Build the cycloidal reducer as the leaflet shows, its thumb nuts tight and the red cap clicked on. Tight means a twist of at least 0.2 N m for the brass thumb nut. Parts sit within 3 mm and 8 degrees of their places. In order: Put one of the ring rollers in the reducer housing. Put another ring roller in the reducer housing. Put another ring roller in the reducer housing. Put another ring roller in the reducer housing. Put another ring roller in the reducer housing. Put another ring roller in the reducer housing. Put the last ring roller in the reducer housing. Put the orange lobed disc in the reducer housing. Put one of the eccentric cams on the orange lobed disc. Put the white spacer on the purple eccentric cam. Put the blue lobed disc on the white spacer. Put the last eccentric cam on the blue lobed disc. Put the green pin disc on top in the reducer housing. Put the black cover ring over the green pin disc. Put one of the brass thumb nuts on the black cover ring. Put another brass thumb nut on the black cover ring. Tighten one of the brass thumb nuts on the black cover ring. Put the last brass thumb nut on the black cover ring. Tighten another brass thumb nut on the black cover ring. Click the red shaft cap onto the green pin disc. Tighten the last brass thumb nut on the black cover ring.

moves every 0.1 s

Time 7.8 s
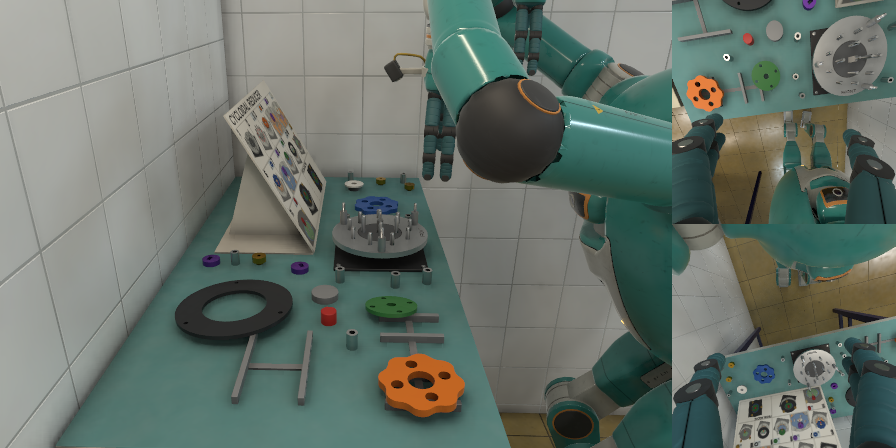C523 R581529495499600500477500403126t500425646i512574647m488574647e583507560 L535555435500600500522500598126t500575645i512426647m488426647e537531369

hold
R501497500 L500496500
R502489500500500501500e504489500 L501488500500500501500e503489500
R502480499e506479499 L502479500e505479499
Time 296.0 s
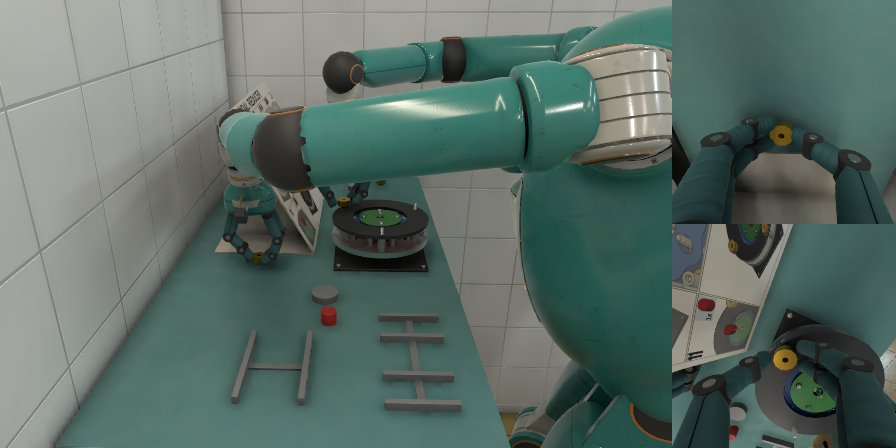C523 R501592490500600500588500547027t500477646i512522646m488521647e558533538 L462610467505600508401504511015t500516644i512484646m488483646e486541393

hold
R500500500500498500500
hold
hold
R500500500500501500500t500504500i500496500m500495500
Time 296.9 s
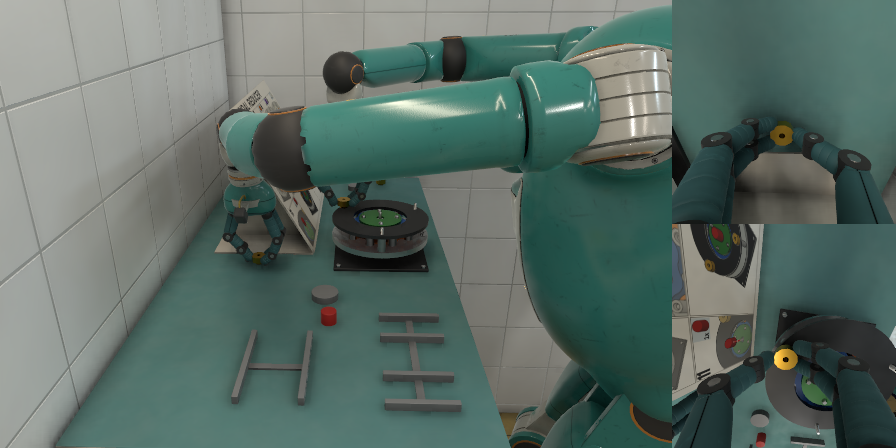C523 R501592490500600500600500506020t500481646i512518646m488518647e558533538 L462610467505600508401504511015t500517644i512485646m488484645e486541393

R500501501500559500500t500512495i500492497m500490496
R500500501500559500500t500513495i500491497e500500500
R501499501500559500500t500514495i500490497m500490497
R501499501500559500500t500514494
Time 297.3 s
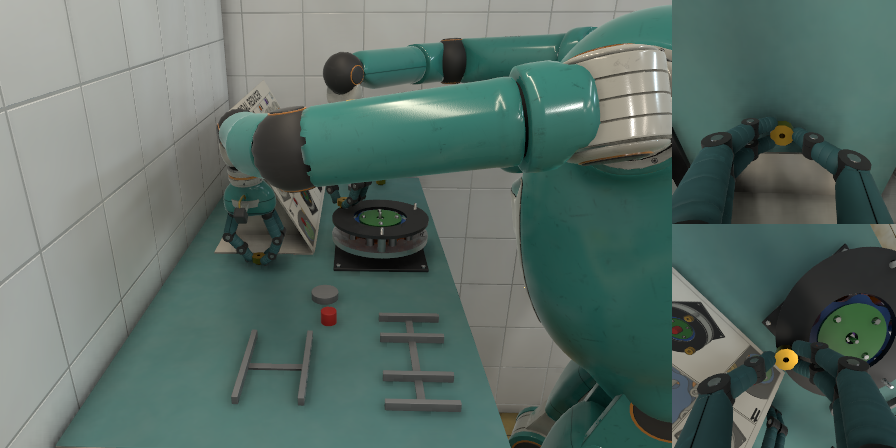C523 R501592490499600500567500426016t500483645i512517646m488516646e558534538 L462611467505600508401504511015t500517644i512485646m488484645e486541393

R501500501500559500500i500489496m500489496
R501500500500559500500t500513495
R501500499500559500500i500490497m500489497e500501500
R501500499500559500500t500512495m500490497
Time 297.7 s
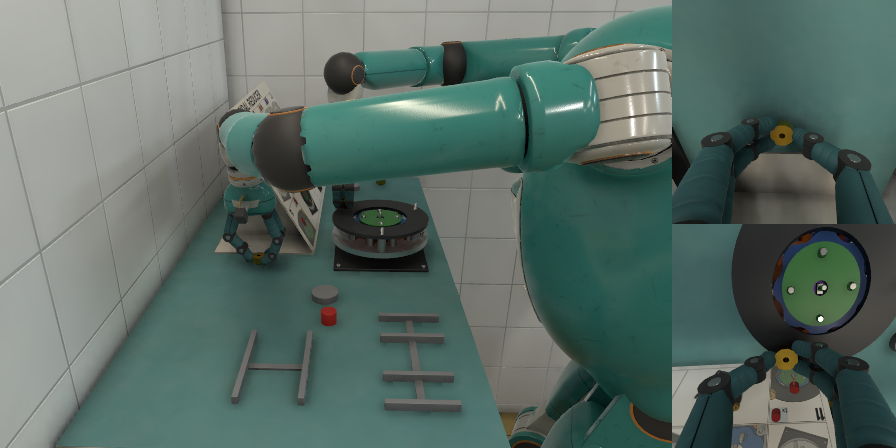C523 R501592490499600500485500401016t500483645i512517646m488516646e559535538 L462611467505600508401504511015t500517644i512485646m488484645e486541393

R501499500500559500500i500491497
R501499500500559500500t500511496m500491497
R501500499500559500500t500510496i500492497m500492497
R501499499500559500500e500501500
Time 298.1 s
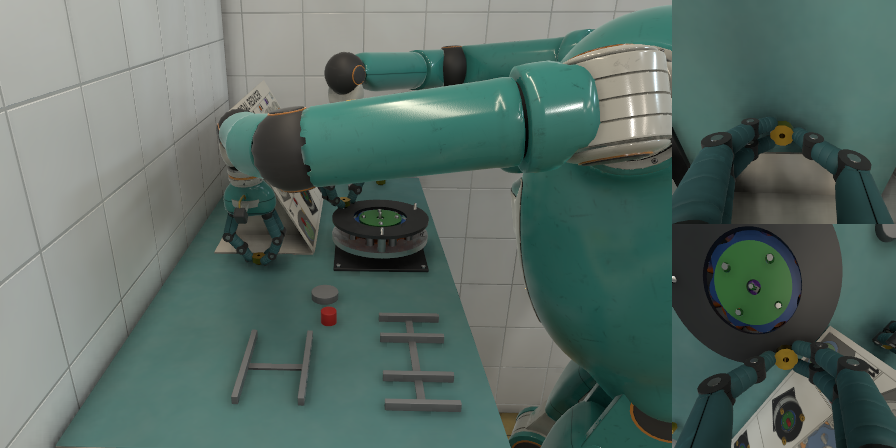C523 R502592490500600501413500450016t500483645i512517646m488516646e559538538 L462610467505600508401504511015t500517644i512485646m488484645e486541393

R500499499500559500500i500493498m500493498
R500499499500559500500t500509497
R500499499500559500500
R500499499500559500500
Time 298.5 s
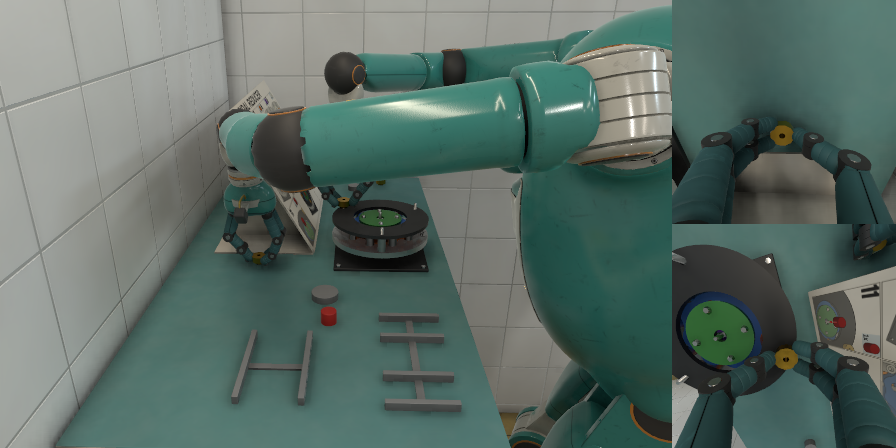C523 R502592489500600501407500536017t500483645i512517646m488516647e558539538 L462610467505600508401504511015t500517644i512485646m488484645e486541393

R500499499500559500500e501503499
R500500500500559500500t500508497i500494498m500494498
R499500500500559500500t500507497
R499500500500559500500i500495498m500495498
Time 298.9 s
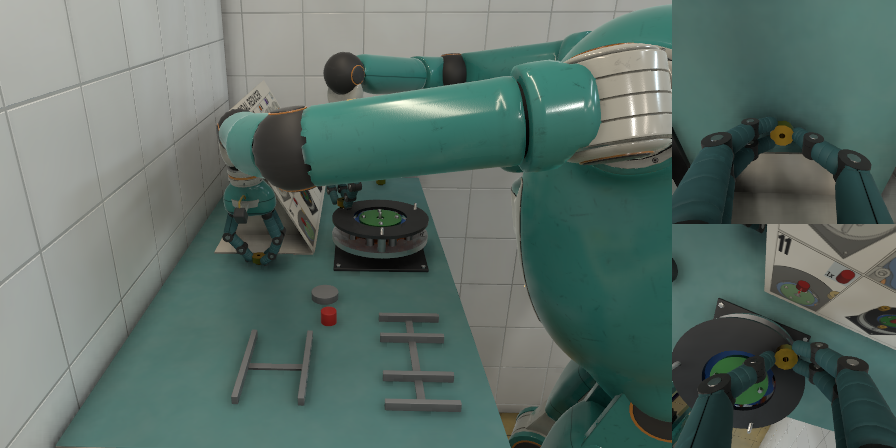C523 R501592489501600500470500595017t500483645i512517646m488516647e559541537 L462611467505600508401504511015t500517644i512485646m488484645e486541393

R499500500500559500500e499504499
R499500500500558500500
R499499500500555500500t500508497i500494498m500494498
R500499500500535500500t500509497
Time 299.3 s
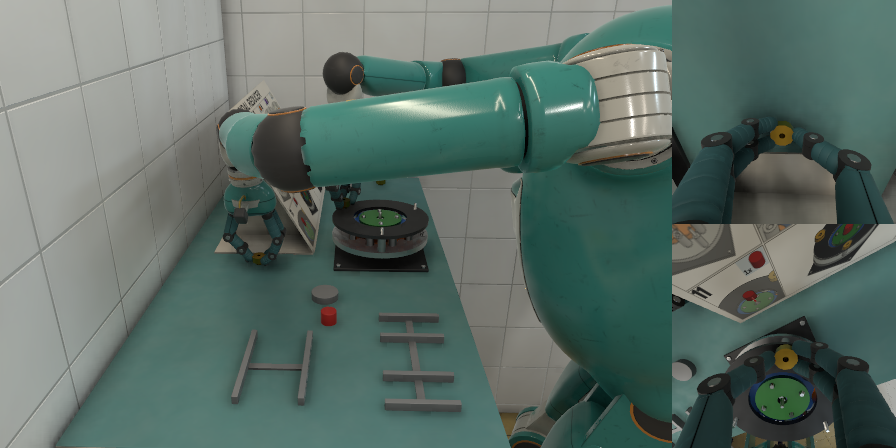C523 R501592489501600499549500587017t500483645i512517646m488516646e558544536 L462611467505600508401504511015t500517644i512485646m488484645e486541393

Ri500493498m500493498
hold
hold
Rt500505498i500497499m500497499
R500500500500496500500t500500499i500501500m500501500
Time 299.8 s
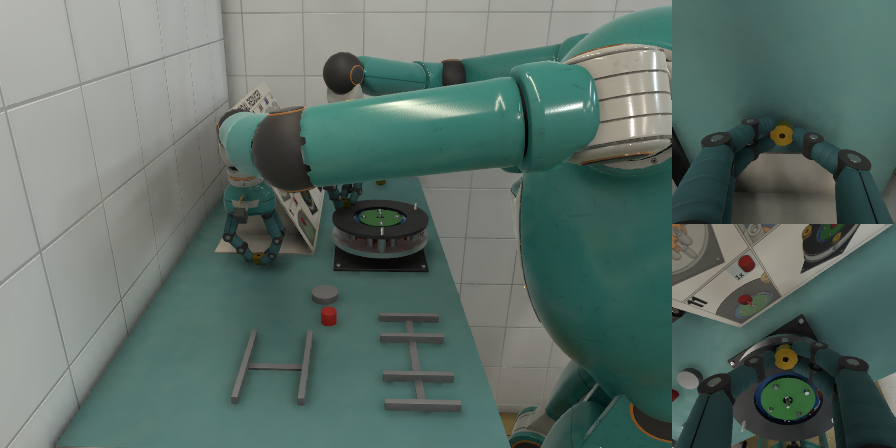C523 R501592489500600499552500585017t500483645i512517646m488516647e558544536 L462611467505600508401504511015t500517644i512485646m488484645e486541393

R500500500500477500500t500498500i500502500m500502500
R501499500500457500500t500497500i500503500m500503500
R501500500500448500500t500497500i500503500m500503500
R501500500500446500500i500501500e500491502
